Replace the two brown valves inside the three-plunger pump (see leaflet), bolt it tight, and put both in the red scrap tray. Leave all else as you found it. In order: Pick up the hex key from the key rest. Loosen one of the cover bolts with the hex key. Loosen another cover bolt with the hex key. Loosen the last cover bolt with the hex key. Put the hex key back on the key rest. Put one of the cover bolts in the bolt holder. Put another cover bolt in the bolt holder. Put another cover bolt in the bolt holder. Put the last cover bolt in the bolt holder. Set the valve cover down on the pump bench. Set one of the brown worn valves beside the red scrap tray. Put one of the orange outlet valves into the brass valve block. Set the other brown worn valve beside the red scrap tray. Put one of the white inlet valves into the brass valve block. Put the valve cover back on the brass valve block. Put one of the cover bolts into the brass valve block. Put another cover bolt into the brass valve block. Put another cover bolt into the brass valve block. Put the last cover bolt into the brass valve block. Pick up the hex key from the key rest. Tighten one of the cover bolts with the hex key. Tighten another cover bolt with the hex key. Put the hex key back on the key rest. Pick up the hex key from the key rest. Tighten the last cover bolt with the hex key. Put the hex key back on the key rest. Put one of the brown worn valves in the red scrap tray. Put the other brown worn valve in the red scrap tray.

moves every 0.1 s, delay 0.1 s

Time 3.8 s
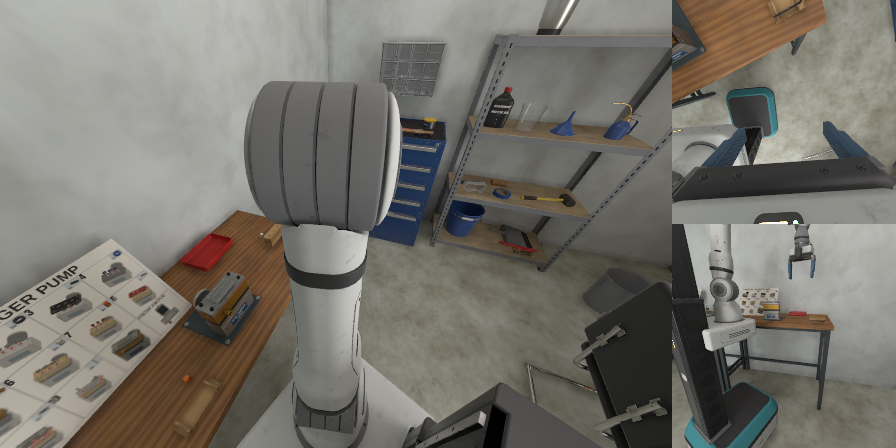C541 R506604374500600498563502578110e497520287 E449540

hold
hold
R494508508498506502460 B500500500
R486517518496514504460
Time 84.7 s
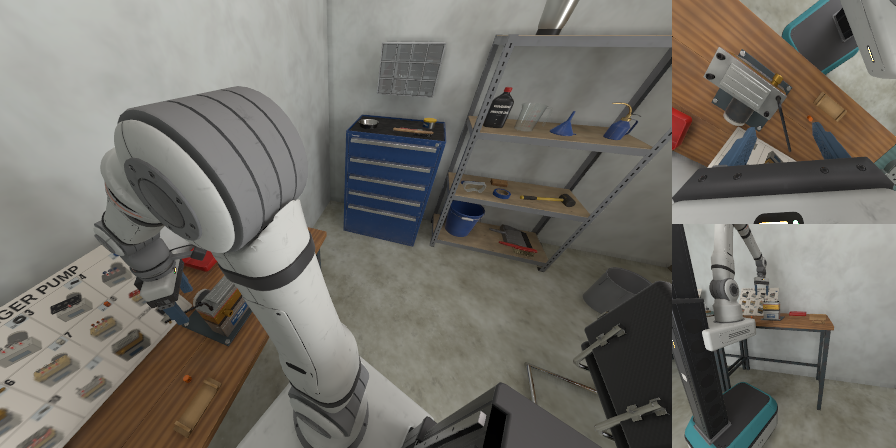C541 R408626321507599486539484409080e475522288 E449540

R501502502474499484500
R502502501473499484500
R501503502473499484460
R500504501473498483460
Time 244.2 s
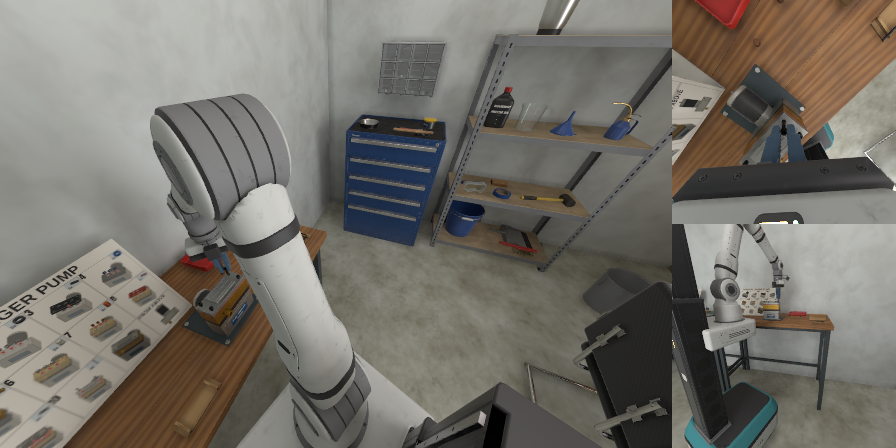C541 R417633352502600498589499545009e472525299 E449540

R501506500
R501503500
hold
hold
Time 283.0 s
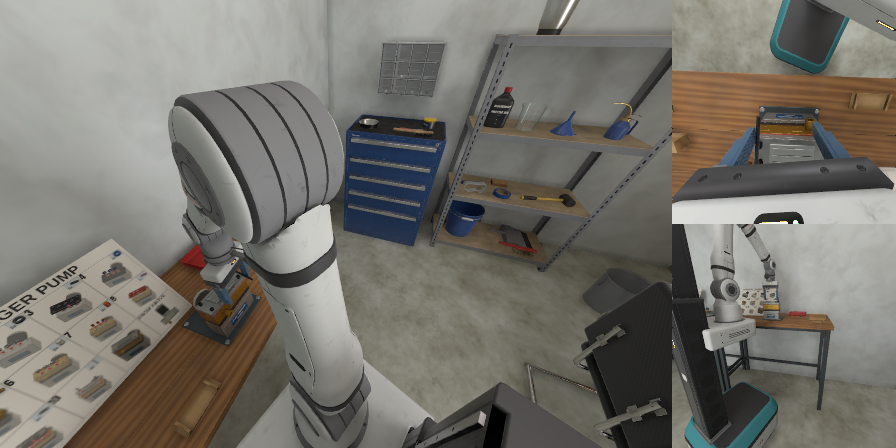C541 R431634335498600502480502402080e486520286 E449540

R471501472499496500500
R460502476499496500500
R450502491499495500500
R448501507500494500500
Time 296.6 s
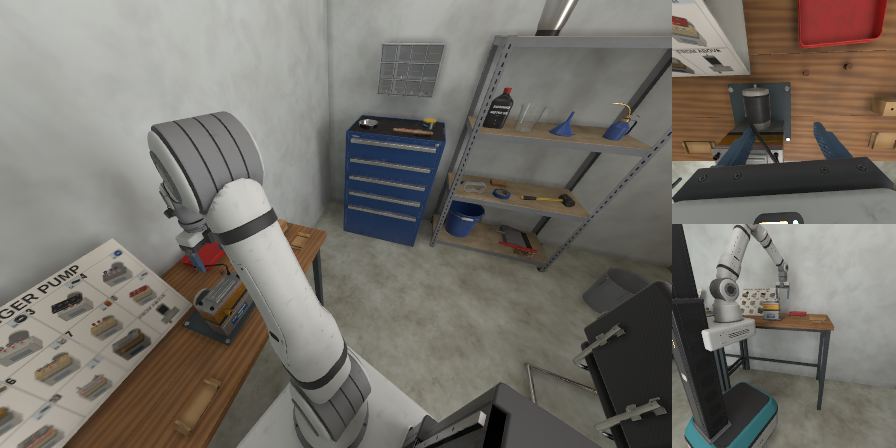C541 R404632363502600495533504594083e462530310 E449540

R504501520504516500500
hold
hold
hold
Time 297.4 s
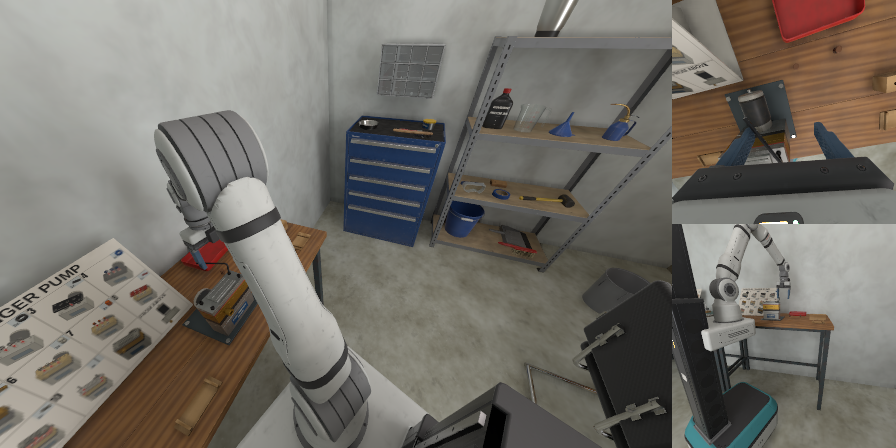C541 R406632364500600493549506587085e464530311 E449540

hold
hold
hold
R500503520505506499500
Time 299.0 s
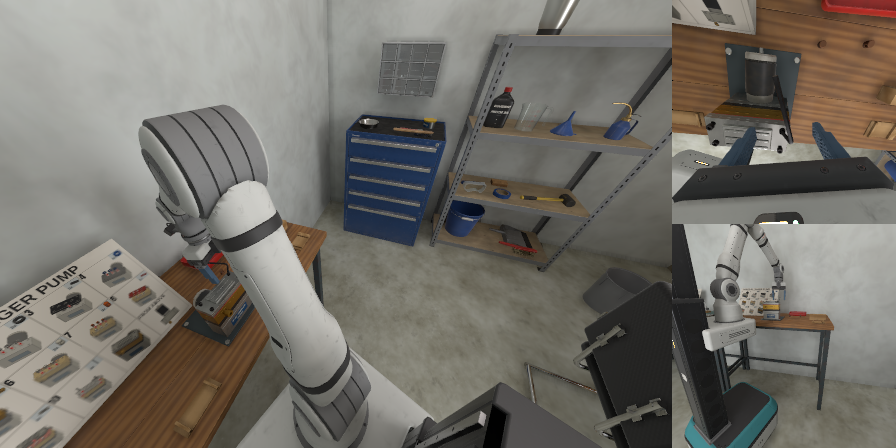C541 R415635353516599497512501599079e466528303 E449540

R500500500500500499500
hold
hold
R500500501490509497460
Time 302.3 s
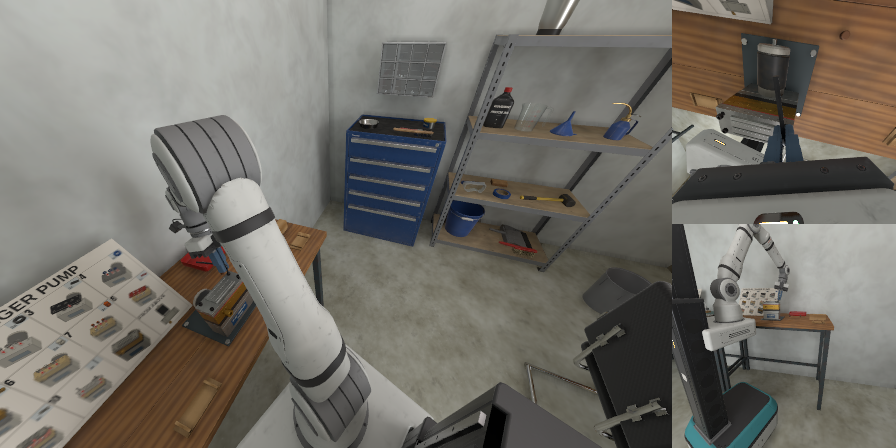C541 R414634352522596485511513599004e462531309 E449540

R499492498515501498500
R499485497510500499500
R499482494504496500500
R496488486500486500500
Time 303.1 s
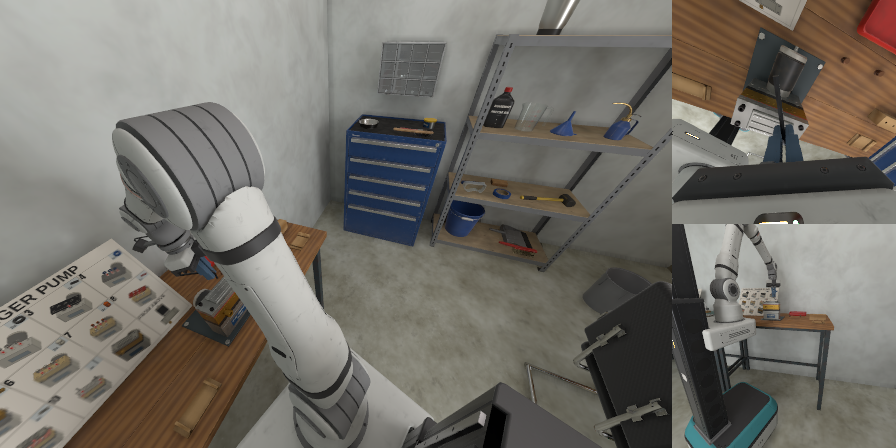C541 R410629339523597506469501595004e467525294 E449540

R488499460500462500500
R490499468499468500500
R493500477499476500500
R497500489499487500500
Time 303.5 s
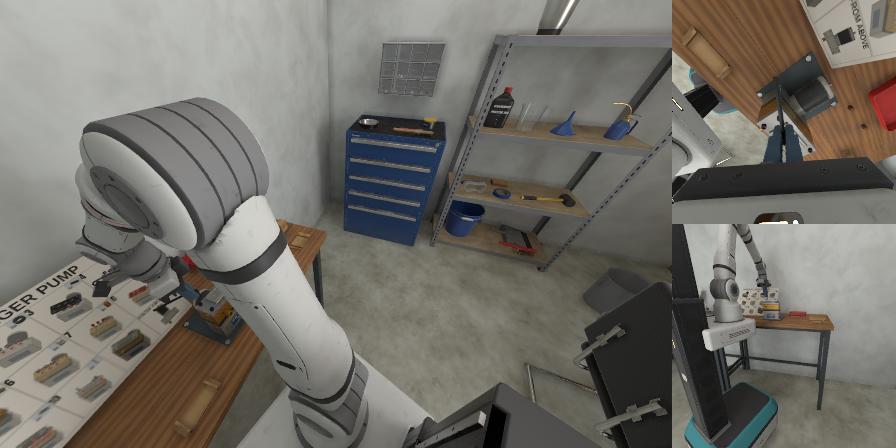C541 R407629325518597515431501572004e470523288 E449540

R499500496500495500500
R500499500
R500500500
hold
R500502499499500501500
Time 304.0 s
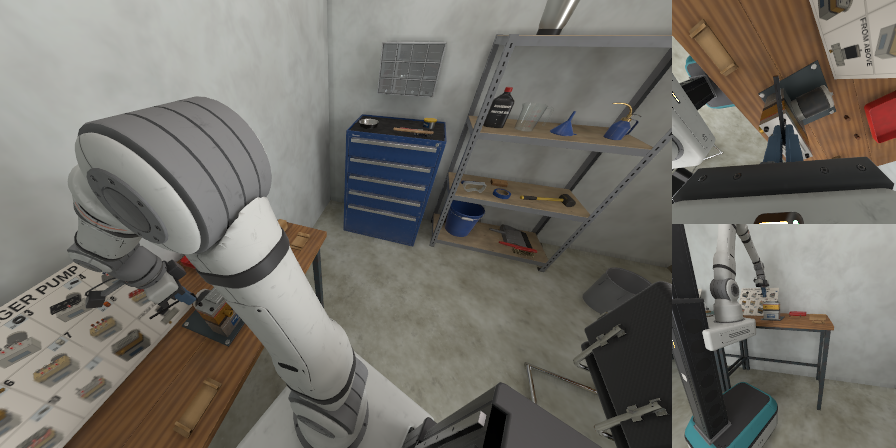C541 R407629324517597516427501569004e470523287 E449540

R499507498498500503500
R499509498498500503500
R500508499
R500506500499500501500
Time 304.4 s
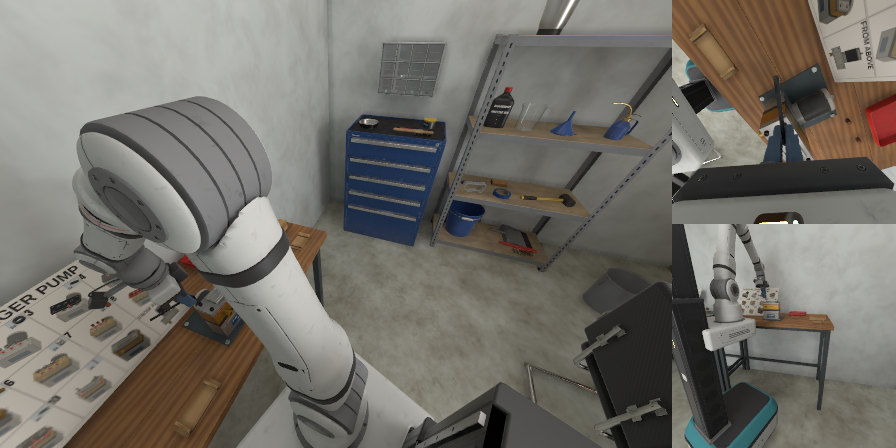C541 R406631323514598514427501569004e470523287 E449540

R500505500
R499504500
R499504500
R499505500
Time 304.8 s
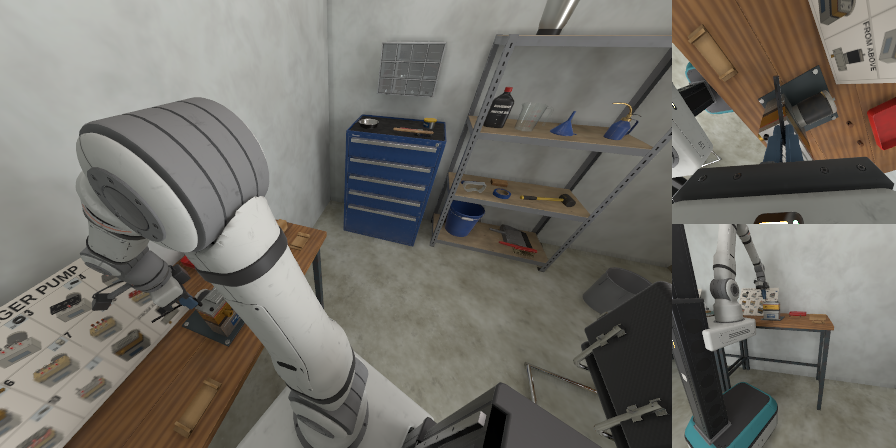C541 R406633324514598514427501569004e469523288 E449540

hold
hold
R499504500499498500500
R500503500
R500503500500500501500
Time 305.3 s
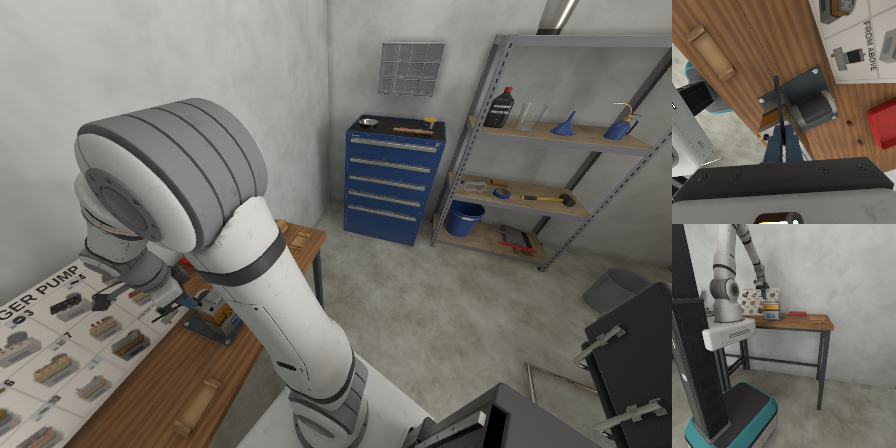C541 R406633324514598514426501568004e469523288 E449540

R500503501500503501500
R500503501500504500500
R499503502
R499502501500499500500
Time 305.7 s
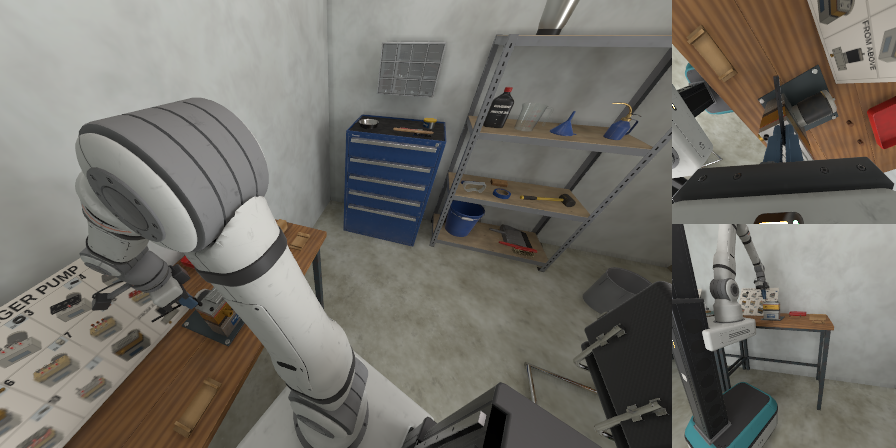C541 R406633324514598514429501570004e469523288 E449540

R499503500500496500500
R500504499
R500505499499500500500
hold
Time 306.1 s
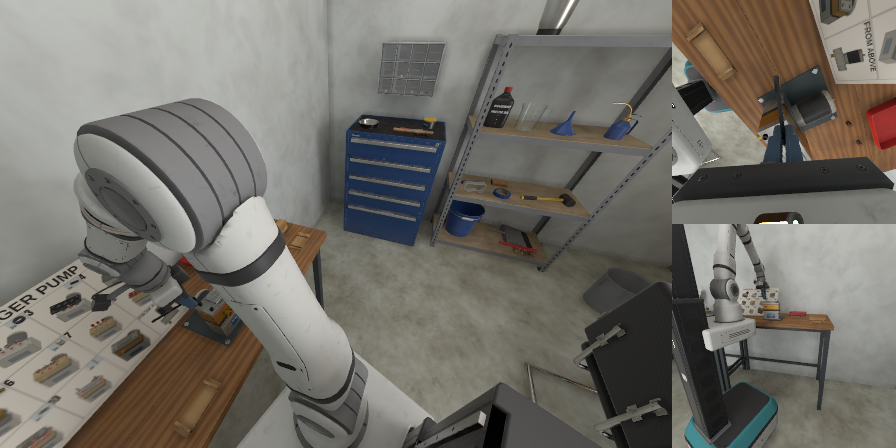C541 R406633324514598515427500568004e469523288 E449540

R500506499
hold
hold
R500502499
R500498499
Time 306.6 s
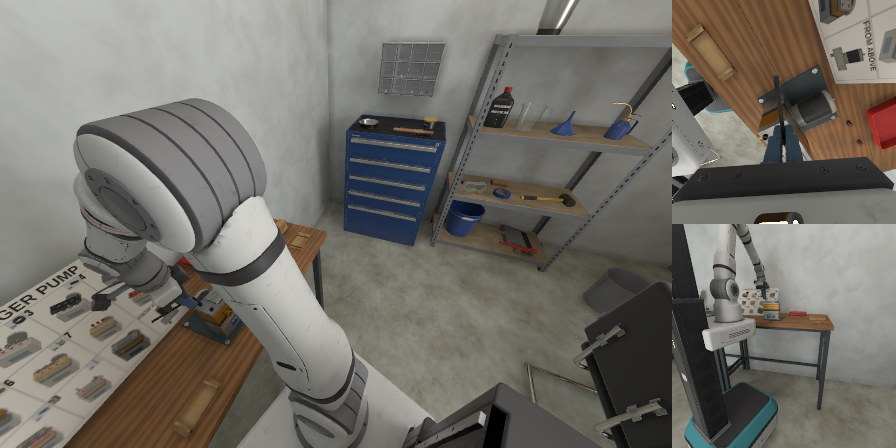C541 R406632324514598514427501569004e469523288 E449540

R501493499
R501489500
R501489500
R500492500
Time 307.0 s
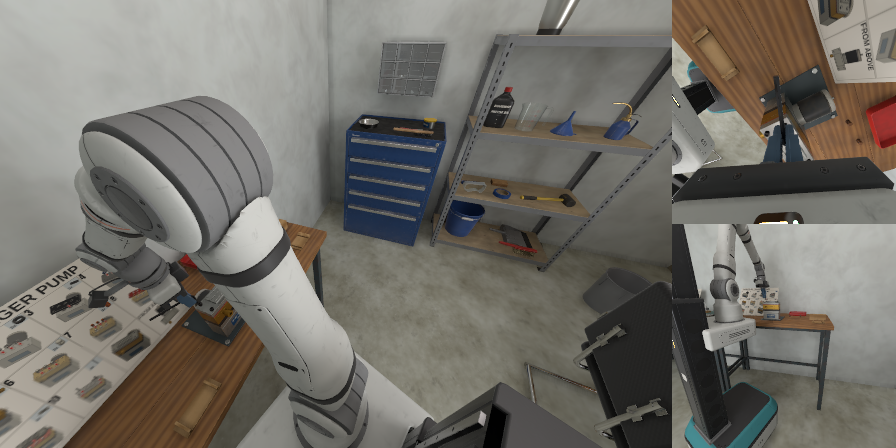C541 R406629323514598513427501569004e471523287 E449540

R500495500
hold
hold
hold
R499505500500500502500
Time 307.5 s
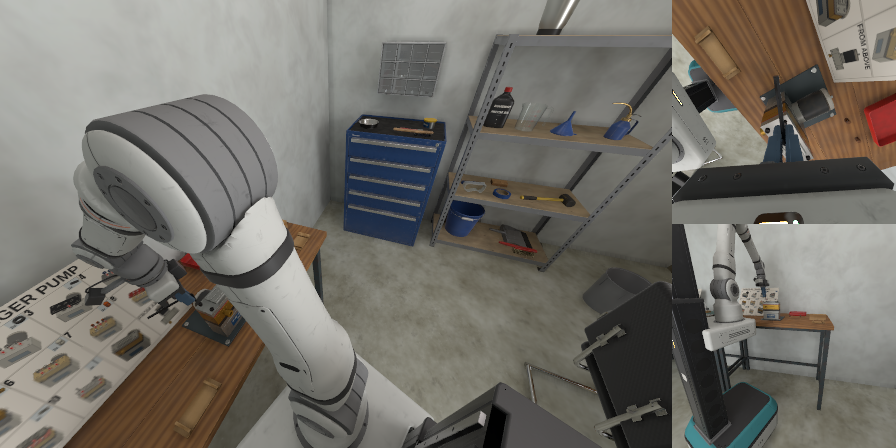C541 R407628323514598513427501569004e472523287 E449540

R498509499499500503500
R498510499
R499508499
R499506499
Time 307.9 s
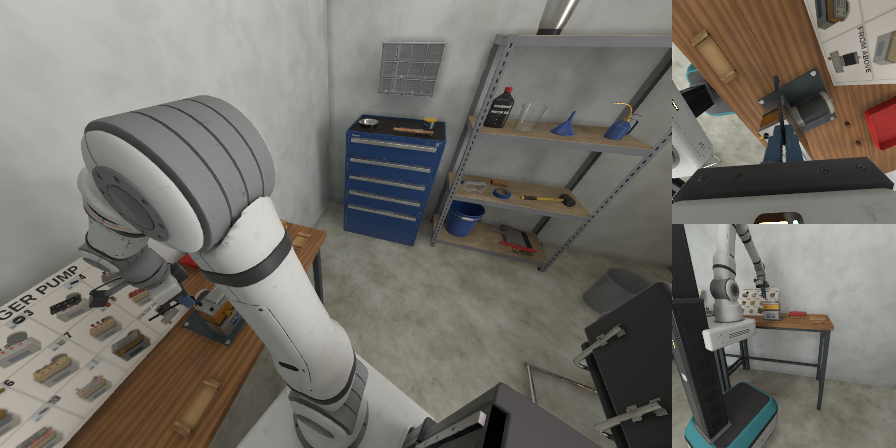C541 R406632323512598512427500569004e471523287 E449540

R499505499
R500505500
R500505500
hold
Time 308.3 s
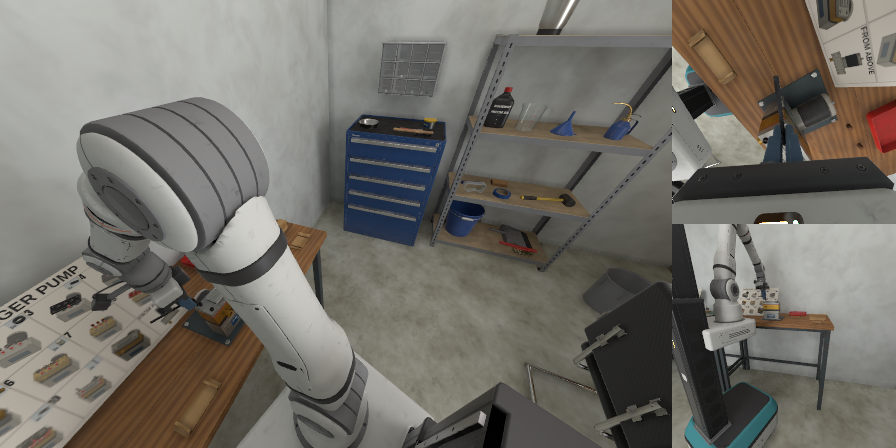C541 R406634323512599512427500569004e470523288 E449540

hold
hold
R500501500
hold
R501501500
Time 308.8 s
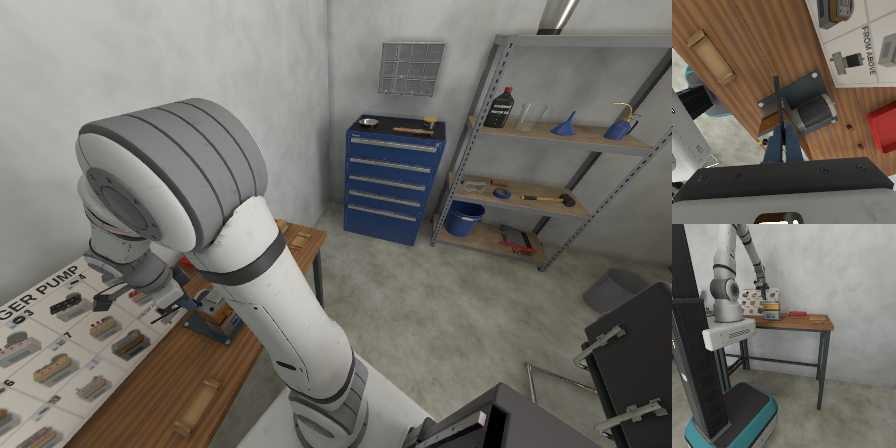C541 R406634323512599512427500569004e469523288 E449540

hold
hold
R501501500
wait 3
R500497500
R500494499
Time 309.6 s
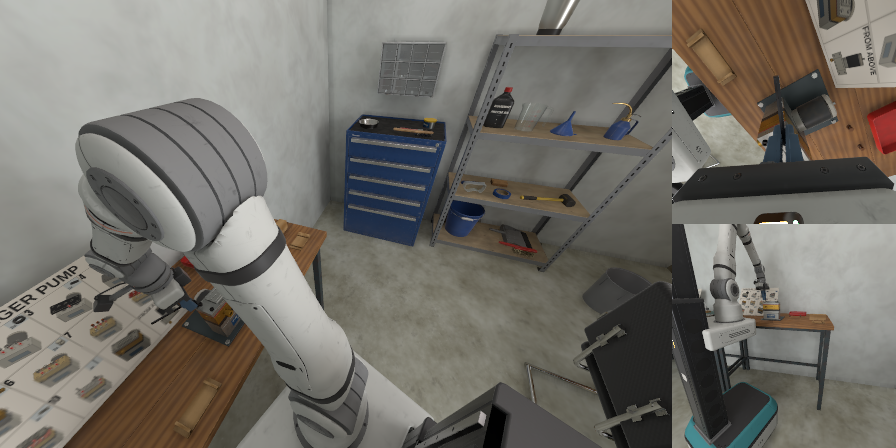C541 R406634323512599512427500569004e469523288 E449540

R500492499
R501492500500501499500
R502495502502506497500
R503498504504510494500
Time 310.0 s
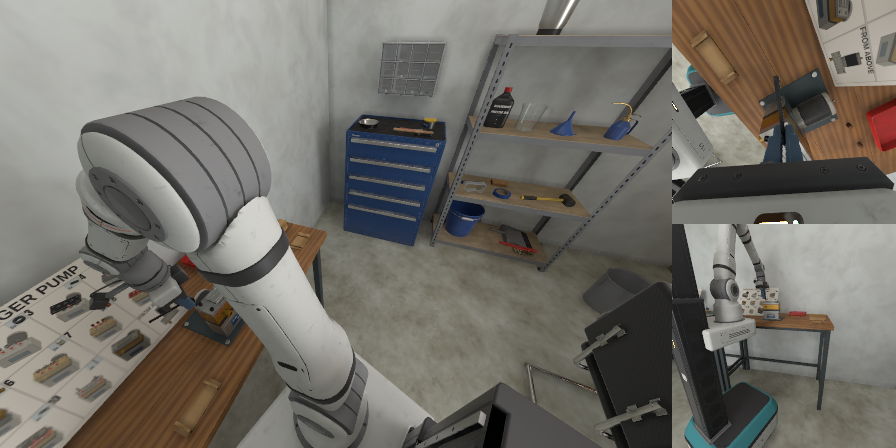C541 R406631323514598513429501571004e470523287 E449540

R504501503504509495500
R503502503
hold
R501502501
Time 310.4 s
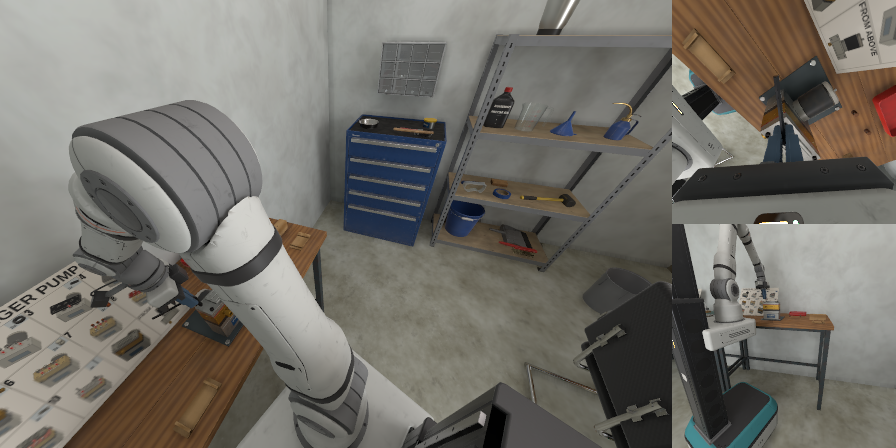C541 R407632324519597515435501576004e468524288 E449540

R500503500
R500503500
R500503500
R499504501
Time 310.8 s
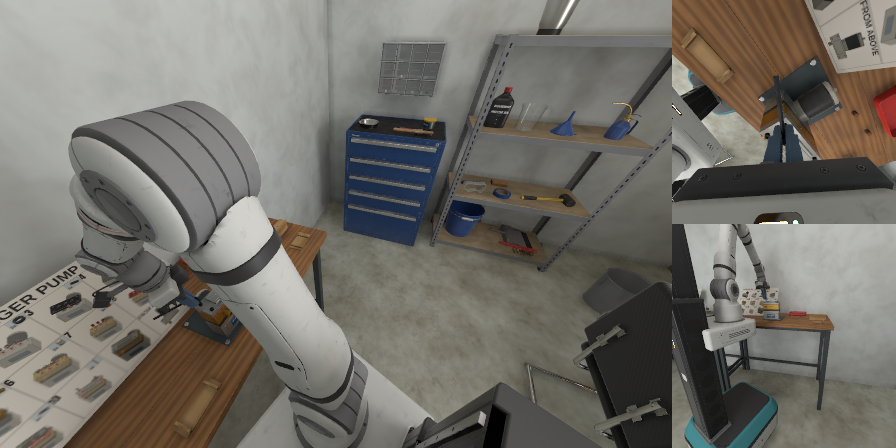C541 R407633324519597515435501576004e467524288 E449540

hold
hold
R500503500
R500502500
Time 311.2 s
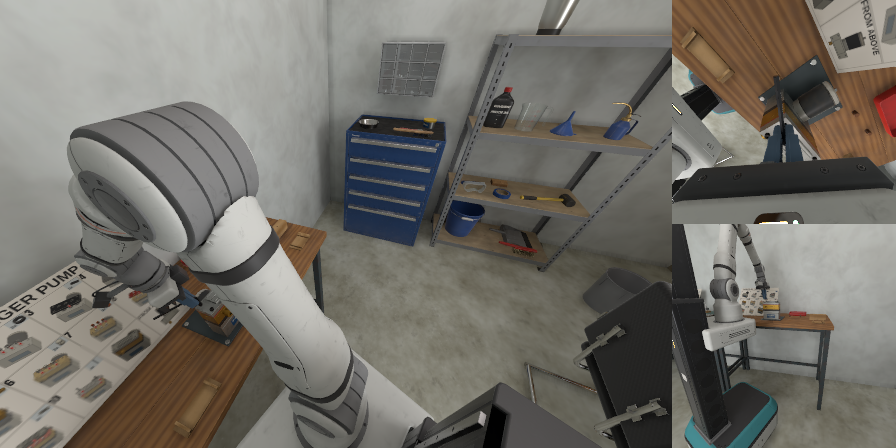C541 R407633324520597515435501576004e467524288 E449540

R500502499
R500502498
hold
R500503499499500500500
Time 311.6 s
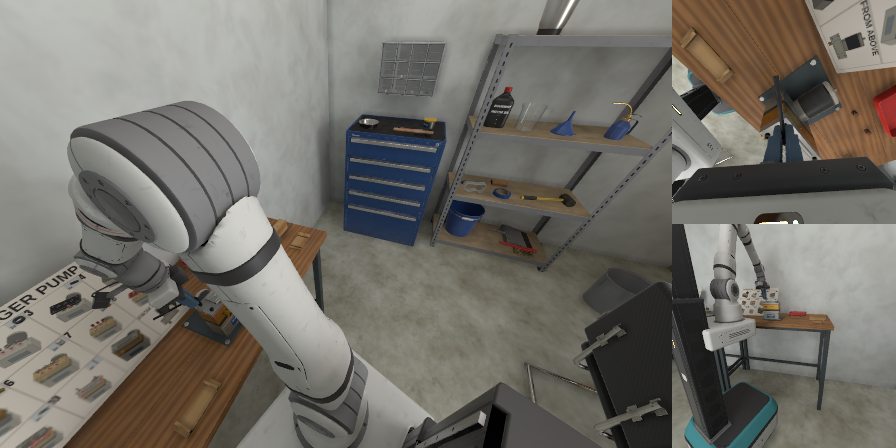C541 R407633324519597516435500576004e467524288 E449540

R500504499
R501504499
hold
hold
R500500500500500500500
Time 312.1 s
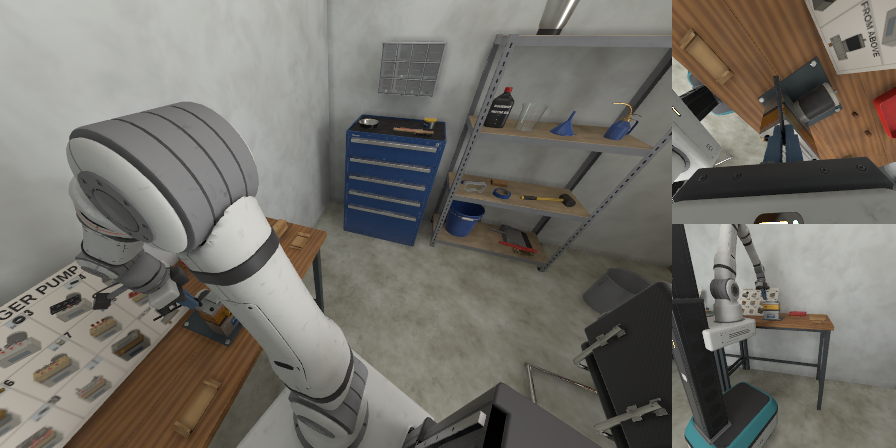C541 R407634324519597515435501576004e467524288 E449540

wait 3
R500500500500500500540
R500500500500500500540
R500500500500500500540
R500500500500500500540
R500500500500500500540
R500500500500500500540
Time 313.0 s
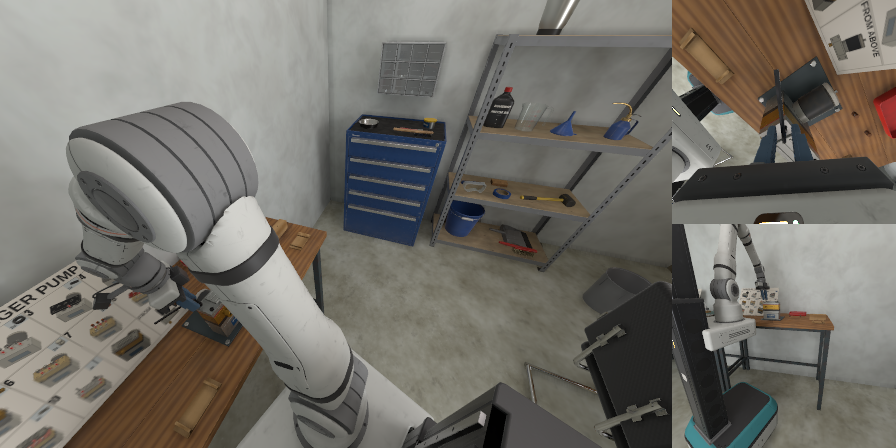C541 R407634324519597515435501576029e467524288 E449540

R500499500500500500540
R500499500500500500537
hold
hold
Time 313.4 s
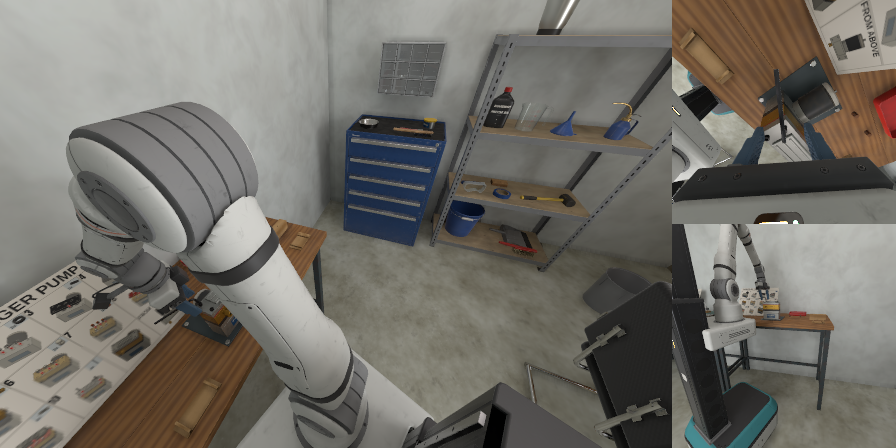C541 R407633324519597515435501576065e467524288 E449540

hold
hold
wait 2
R491501498497500503500
R481502496494500506500
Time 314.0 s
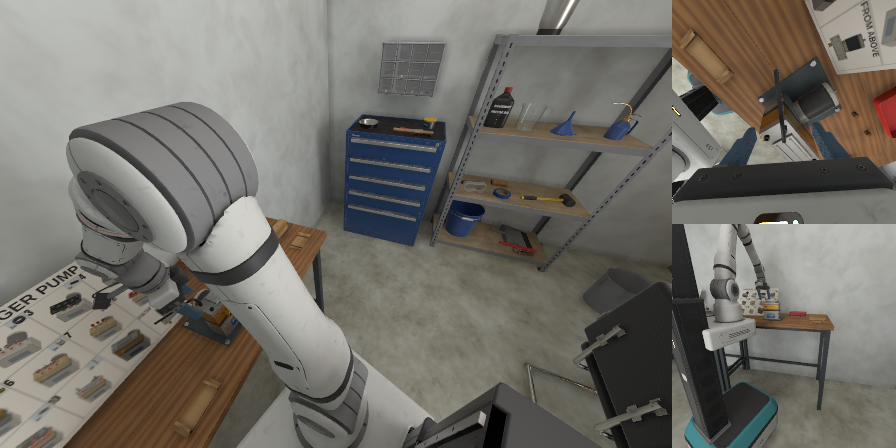C541 R406633324519597515435501576080e467524289 E449540

R470501495492500509500
R466500495491500510500
R470499496492500509500
R477499498494500507500
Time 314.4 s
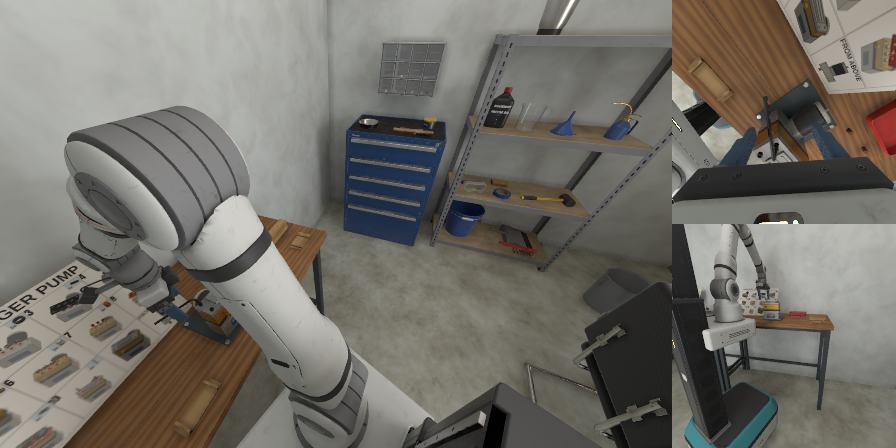C541 R395634322507600504435502576080e463526291 E449540

R483500505497500504500
R485500514
R487501523
R489500530
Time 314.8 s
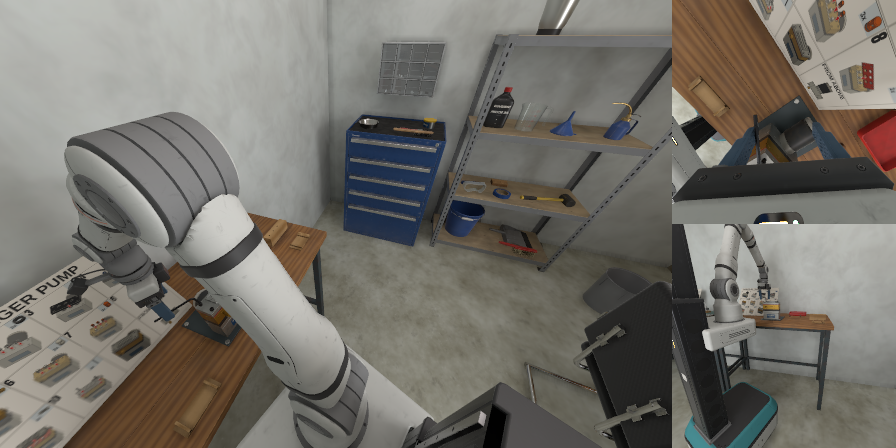C541 R388634326503600500435502576080e458528294 E449540

R496499540
R505499549
R522501548500501501500
R536502540
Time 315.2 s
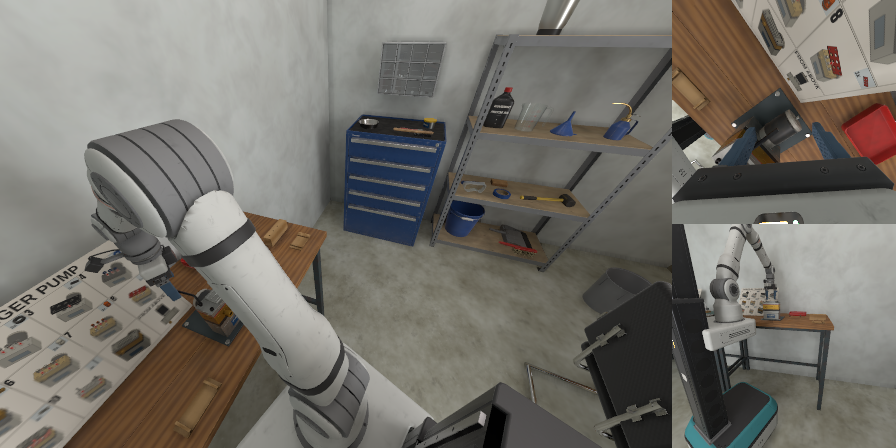C541 R388634342503600500435502576080e457531302 E449540

R549500523501501500500
R554498507
R553499486
R546501469500501500500
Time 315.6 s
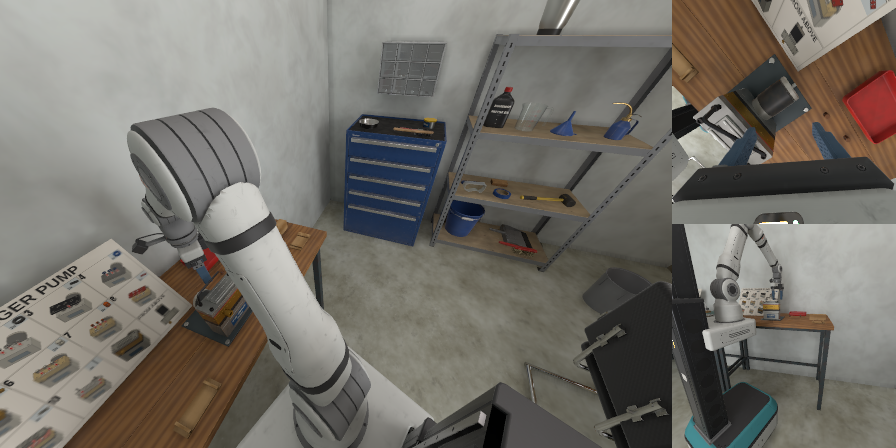C541 R407634350502600500436501577080e469526300 E449540

R532502456
R516501450500501499500
R496500449500501499500
R479500453
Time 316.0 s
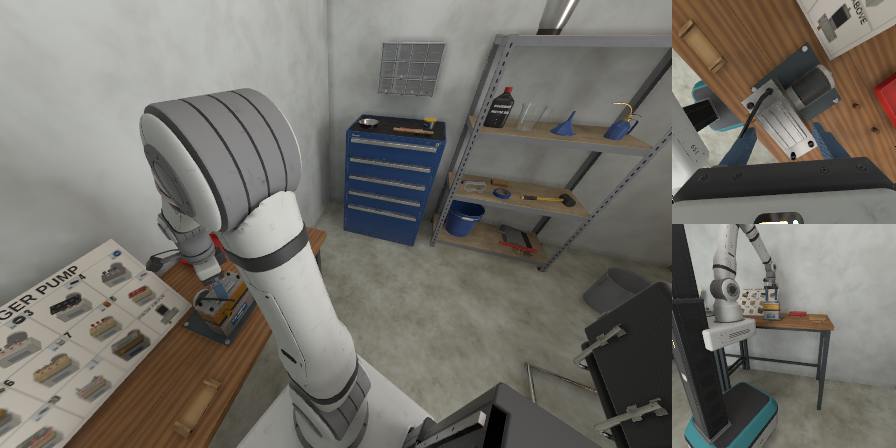C541 R418634333502600501437501578080e478522289 E449540

R463499465499502500500
R453499480
R446499500
R447500516500501500500
